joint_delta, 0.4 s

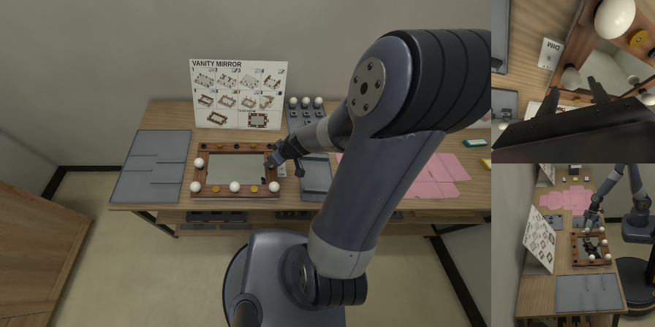R joints -13 29 116 44 22 -80, 427 145 895, 24 33 -91, -80 59 0, 57. Torso joints 504. Base. Camera 8 168 1515, 52 10 -85, 20 -98 0

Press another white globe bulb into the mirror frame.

R551527381412524656493 B500500500
